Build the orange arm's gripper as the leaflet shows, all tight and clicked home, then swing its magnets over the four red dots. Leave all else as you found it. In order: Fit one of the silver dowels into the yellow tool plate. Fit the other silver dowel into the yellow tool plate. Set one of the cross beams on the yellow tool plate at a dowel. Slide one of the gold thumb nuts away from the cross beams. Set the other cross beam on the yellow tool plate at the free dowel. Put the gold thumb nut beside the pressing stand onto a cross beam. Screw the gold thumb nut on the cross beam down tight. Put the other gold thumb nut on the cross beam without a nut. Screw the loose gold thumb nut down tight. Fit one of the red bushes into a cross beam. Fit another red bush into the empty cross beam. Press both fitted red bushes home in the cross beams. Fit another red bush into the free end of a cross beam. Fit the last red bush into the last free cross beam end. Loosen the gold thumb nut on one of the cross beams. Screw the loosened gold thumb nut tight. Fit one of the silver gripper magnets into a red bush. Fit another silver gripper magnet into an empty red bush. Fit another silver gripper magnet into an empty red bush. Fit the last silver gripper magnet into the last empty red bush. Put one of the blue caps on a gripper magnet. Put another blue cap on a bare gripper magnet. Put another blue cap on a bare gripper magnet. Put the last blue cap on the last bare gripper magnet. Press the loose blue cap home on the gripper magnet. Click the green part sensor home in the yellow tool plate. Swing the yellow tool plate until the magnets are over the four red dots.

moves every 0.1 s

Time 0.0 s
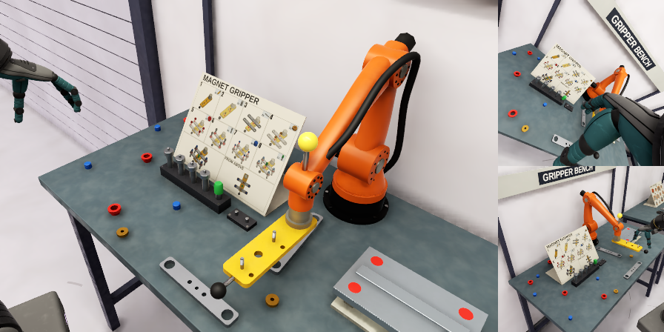C536 R410589416500600500586501551081t513490603i518589604m503589605e381607358

R501500500
B505500500
B518500500
B534500500
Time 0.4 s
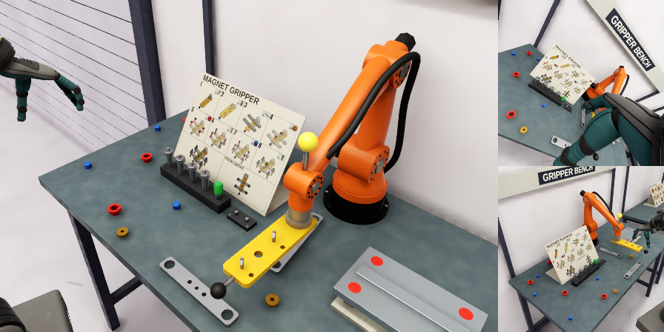C536 R413589418500600500586500551081t513490603i518589604m503589605e383607359

B548500500
B554500500
B553500500
B544500500
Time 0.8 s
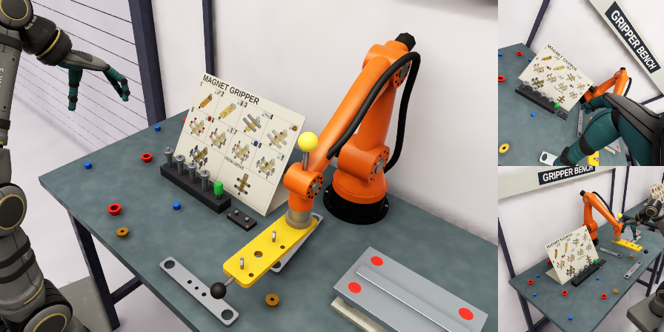C536 R432589430500600500586501551081t513490603i518589604m503589605e400607370

B530500500
R499499498
hold
hold
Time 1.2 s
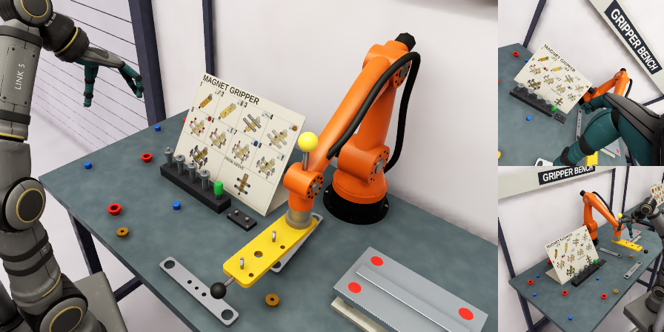C536 R436589432500600500586501551081t513490603i518589604m503589605e407607374

hold
hold
hold
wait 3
Re494495492
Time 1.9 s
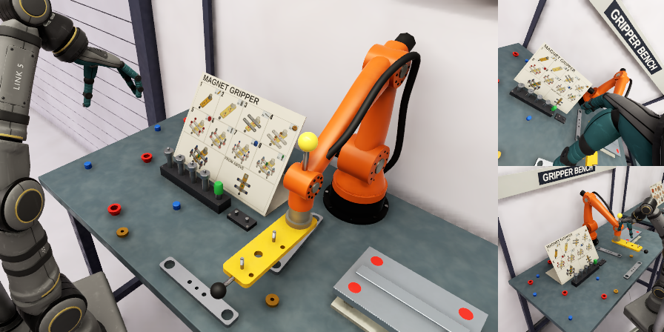C536 R436589432500600500586500551081t513490603i518589604m503589605e407607373

R501501500e490491487
Re487486483
Re486485482
Re485482481
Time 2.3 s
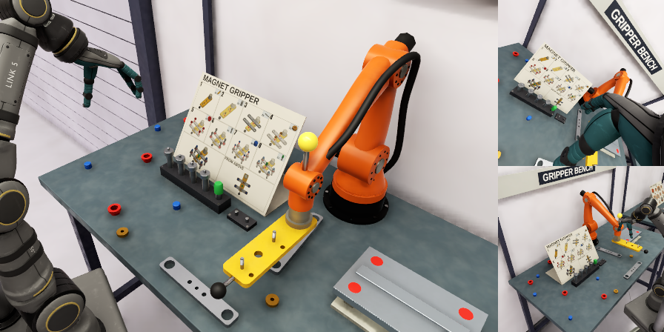C536 R436589432500600500586501551081t513490603i518589604m503589605e403604369

Re484480480
Re484479480
Re484478481
Re485478482
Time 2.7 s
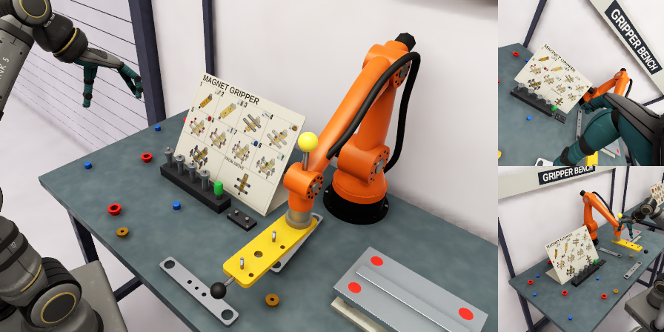C536 R436589432500600500586501551081t513490603i518589604m503589605e398597362

Re486478483
Re488478484
Re489478485
Re490478486
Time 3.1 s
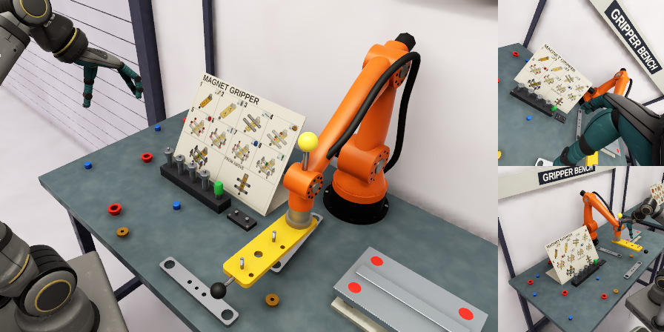C536 R436589432500600500586500551081t513490603i518589604m503589605e394590357

Re491479488
Re492481490
R502499500e494484492
Re495486493
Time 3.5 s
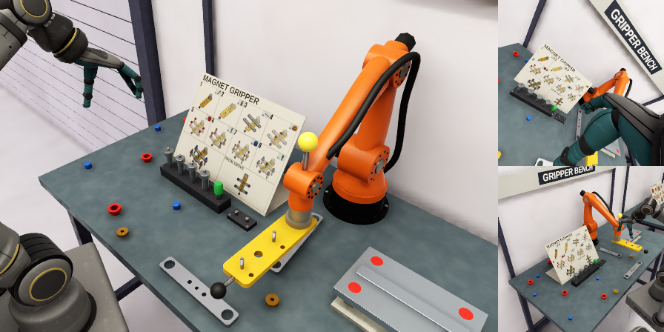C536 R436589432500600500586500551081t513490603i518589604m503589605e391583353

hold
R501499500e497492496
R501499499
hold
